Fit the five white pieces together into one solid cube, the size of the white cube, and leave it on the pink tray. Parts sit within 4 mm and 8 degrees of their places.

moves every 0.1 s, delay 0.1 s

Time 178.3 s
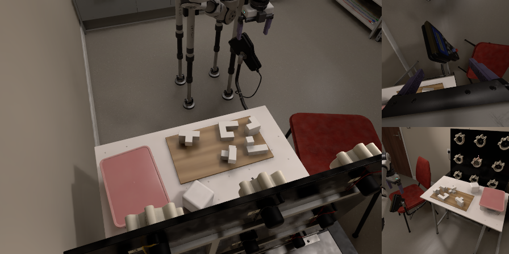C554 R566671493500600499595500531110e503656541

hold
R500498500
R500492500e500492500
R500485500e500484500
R500478500e500478500
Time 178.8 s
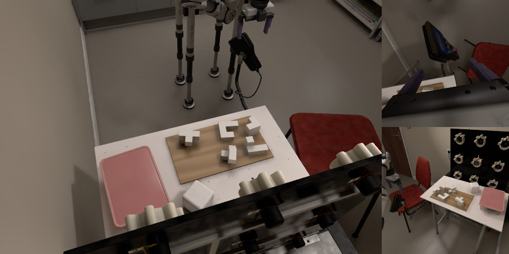C554 R566669492500600499595500531110e503655541

R500473500e502476500
R500473500e502476500
R500476500e501477500
R500479500e500479500
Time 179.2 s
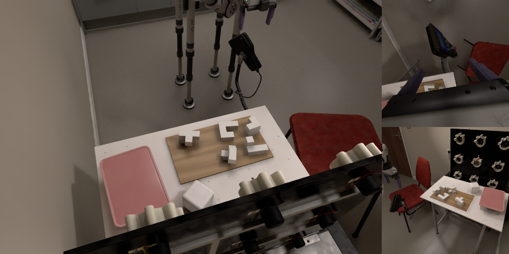C554 R566658493500600499595500531110e504645541

R500479500e500479500
R500480500e500479500
R500479500e500479500
R500480500e499479500
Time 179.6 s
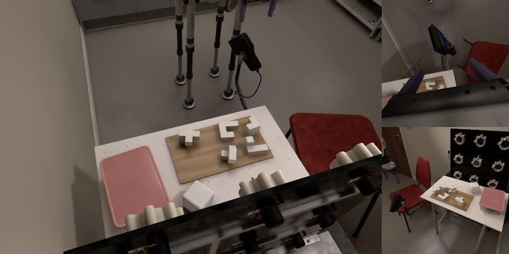C554 R566650493500600499595500531110e504637541

R500479500e499478500
R500481500e498479500
R500487500e498483500
Re498492500
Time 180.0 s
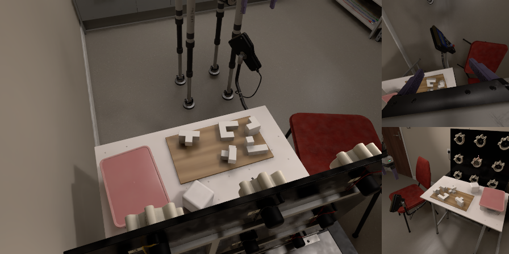C554 R566641493500600499595500531110e504628541

R500499500
hold
hold
hold
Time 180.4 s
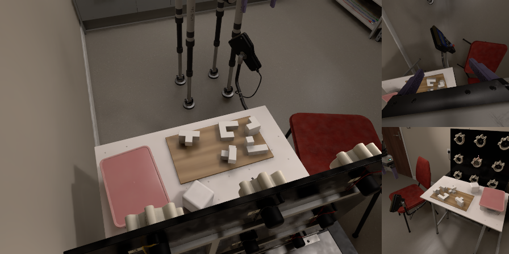C554 R566641493500600499595500531110e503626541

hold
B503497500
B507493500
B512487500
B517482500
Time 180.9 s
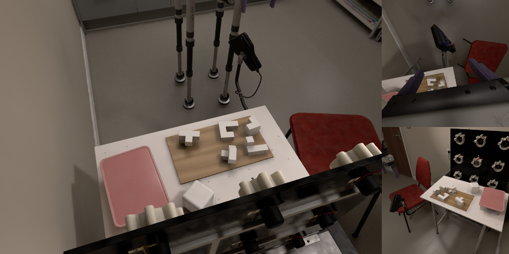C554 R565641491500600499595500531110e503626539

B522476500
B527472500
B531468500
B534465500
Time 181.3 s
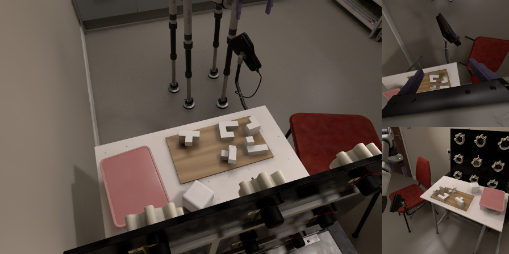C554 R559641479500600499595500531110e497626529

B537461500
B539458500
B541456500
B543455500
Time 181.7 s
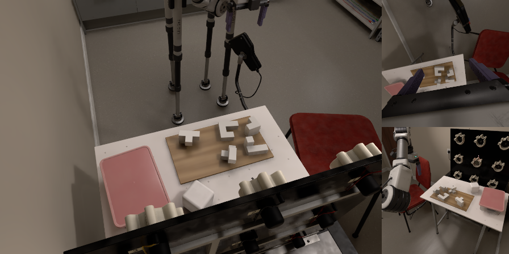C554 R548641459500600499595500531110e487626510

R500500500 B544455500
B544454500
B543454500
B542455500
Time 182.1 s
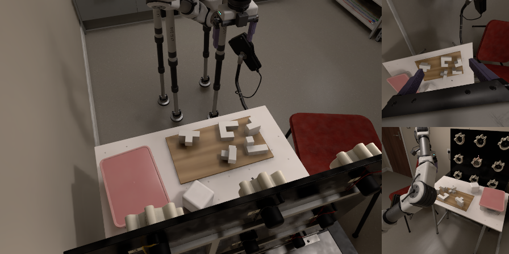C554 R536641436500600499595500531110e474626487

B541457499
B539460500
B536462500
B533466500
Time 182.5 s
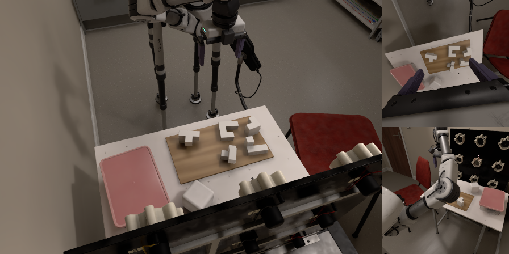C554 R524641415500600499595500531110e463626466

B529469500
B525474500
B521478500
B516483500
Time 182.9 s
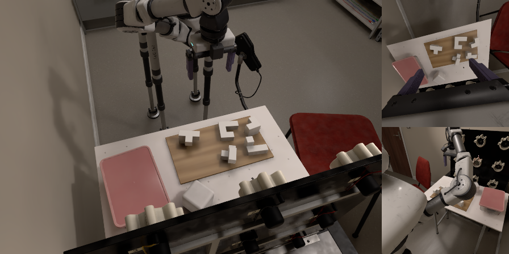C554 R516641400500600499595500531110e454626450

B511488500
B506494500
hold
hold
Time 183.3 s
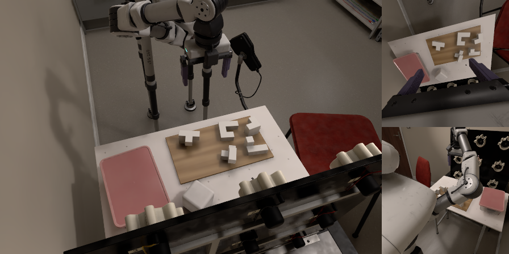C554 R514641395500600499595500531110e451626444

hold
hold
hold
R503503500500503500460
R506507499500506500460
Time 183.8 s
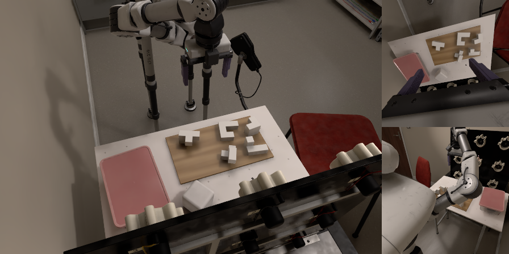C554 R514641396500600499595500531110e451626444

R511514498500511500460
R515519497500516500500
R517522497500519500462
R519523497500520500500e505510488
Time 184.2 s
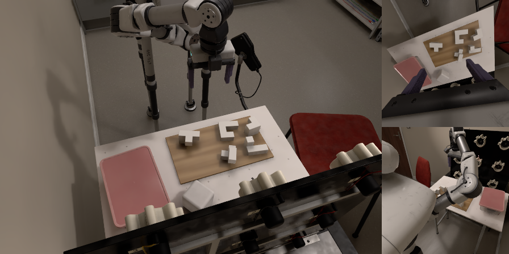C554 R518646395500600500599500517090e452626443

R519524497500521500500e505511487
R519525497500521500500e506508489
R519524497500521500500e506511488
R520523497500520499500e507513486
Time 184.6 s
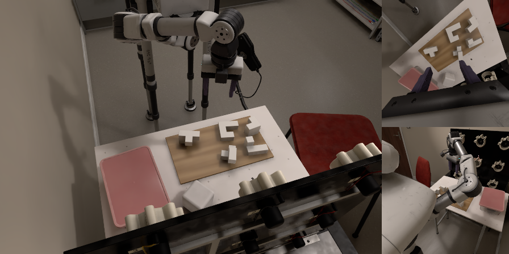C554 R525656393499600500599501488067e454629439

R520524497500520499500e508509489
R519524497500520500500e508510488
R519524497500521500500e510514485
R519524497500521500500e510512487
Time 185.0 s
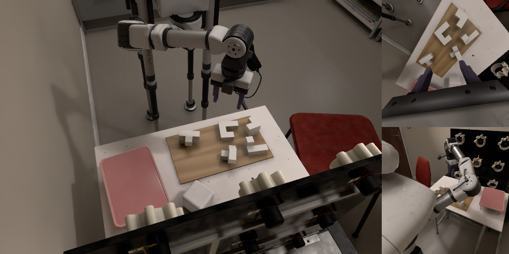C554 R533665392500600500592500460067e458633433

R519524497500521500500e510506491
R519523498500520500500e511503492
R519524497500520500500e511512488
R519525497500520500500e512517486
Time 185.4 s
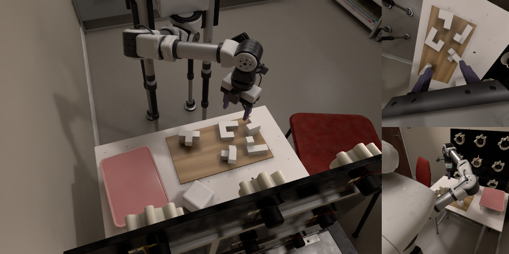C554 R541675391500600500576500435067e462636429

R520524497500521500500
R519523497499521500500
R519523497499520500500
R519524496500520500500
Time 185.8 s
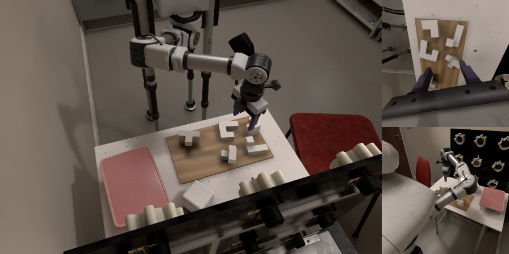C554 R549685390500600500554500416067e467641424

R519524496500520500500e514510491
R518524497500519500500e513519488
R515525498500516500500e509521489
R511526499500512500500
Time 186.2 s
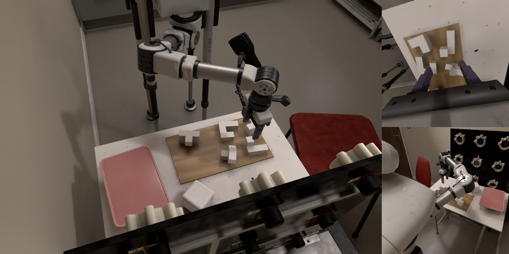C554 R557695388500600500528500404067e473645420

R506524500500507500500
R503519500
R501512500500501499500
R500505500
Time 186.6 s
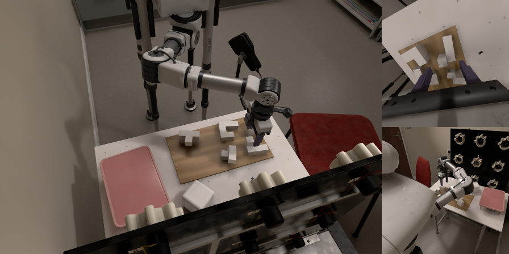C554 R560704388500600501517501401067e475650418

hold
hold
hold
R501505499
R501512497
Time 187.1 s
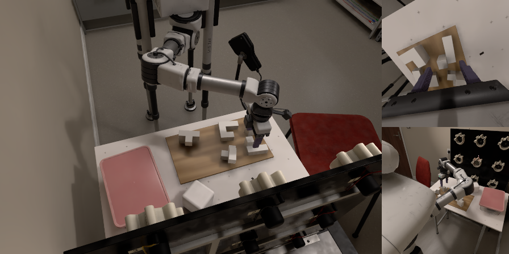C554 R560706388500600501516500401067e475651418

R501520497
R500524498499501501500
R500524499
R500522500500500500500
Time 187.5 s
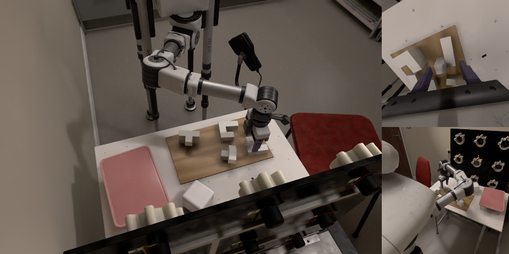C554 R560713387500600500516500401067e475654417

R500518501
R500515500
R500512500
R500510500
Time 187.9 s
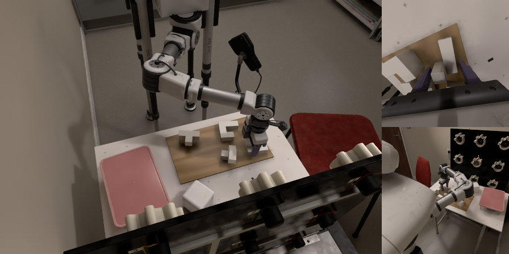C554 R560720386500600500516500401067e475658416

R500506500
hold
hold
R500500500500500500474
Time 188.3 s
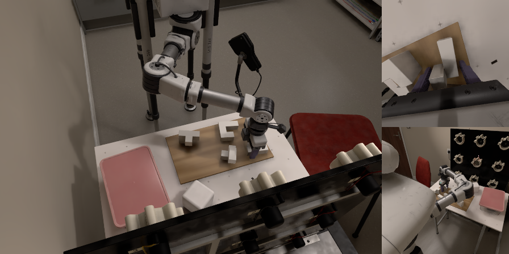C554 R560723386500600500516500401067e475659416

hold
hold
hold
hold
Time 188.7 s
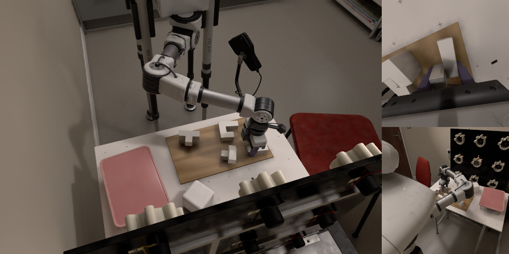C554 R560723386500600500516500401052e475659415

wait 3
R500492500
R500482500
R500468500
R500459499
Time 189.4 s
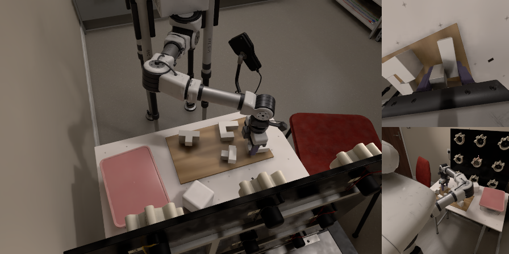C554 R560718386500600500516500401052e475658416

R496454498
R490457496
R477468491499499500500
R465480485500497500500
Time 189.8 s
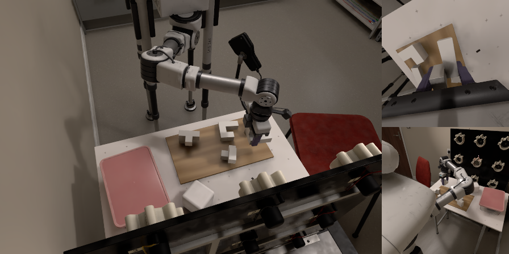C554 R558701385500600500516500401052e475650418

R454491481500497500500
R448497478500497500500
R445500478500497500500
R445500478500496500500
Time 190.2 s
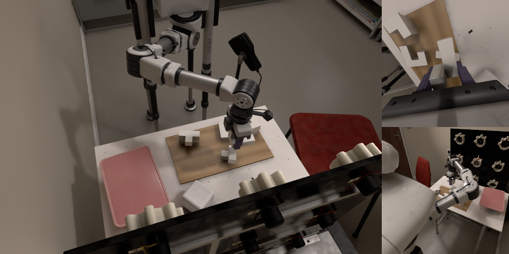C554 R539697378500600500520500402052e463649423

R446500478500496500500
R446500478500496501500
R445500477500497501500
R445500477500497500500
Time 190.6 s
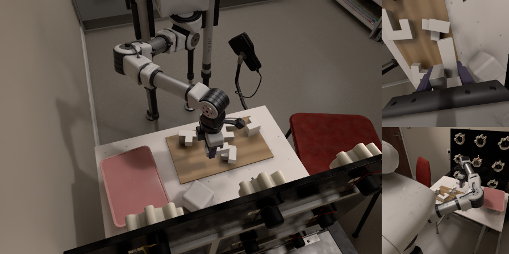C554 R516697369500600500526500403052e451651428

R445500477500497500500
R446500478500496500500
R446500478499496501500
R446500478499497500500
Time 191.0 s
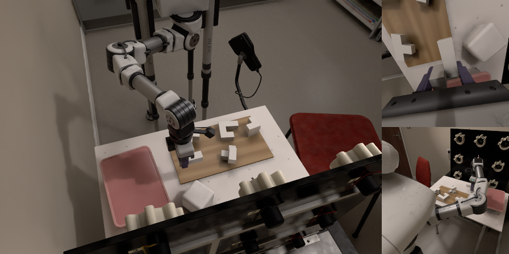C554 R494697360500600500531500405052e444654432

R445500477499497500500
R445500477500497501500
R446500478500496501500
R448500479500497501500
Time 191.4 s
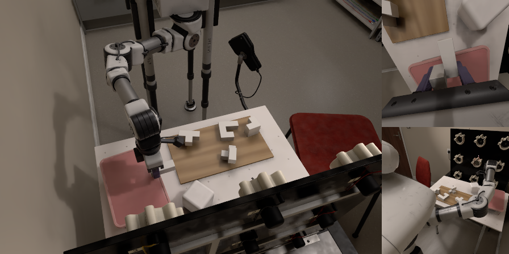C554 R472697351500600500535500406052e441655434

R457505482499497501500
R469511486
R483515492
R493515497500500500500
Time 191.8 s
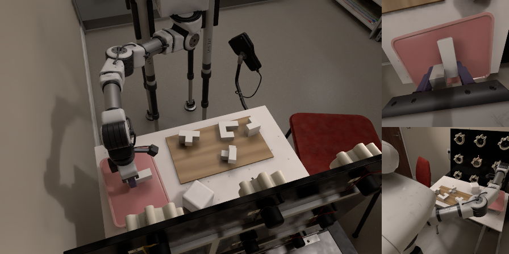C554 R455700344500600500538500408052e443657432

R498511499
hold
R500501500
hold
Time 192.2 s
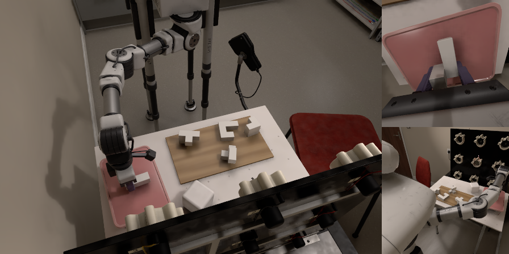C554 R454704344500600500538500408052e442660432

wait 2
R500501500
R500503500
R500506500
R500506500
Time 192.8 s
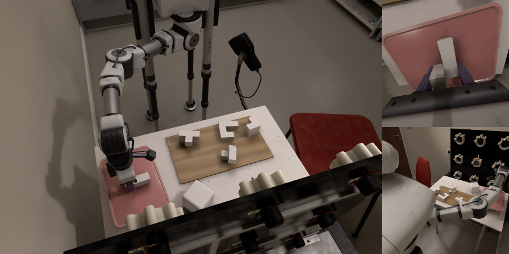C554 R454705344500600500538500408052e442660432

R500506500
R500506500
R500507500
R500506500
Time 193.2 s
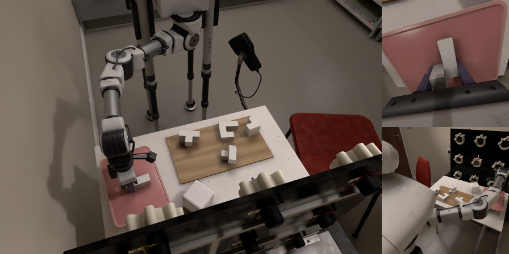C554 R454707344500600500538500408052e442661432

R500500500
hold
hold
hold
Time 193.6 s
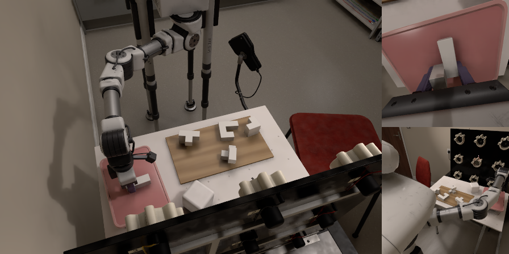C554 R454707344500600500538500408052e441661432

hold
hold
R500500500500500500510
hold
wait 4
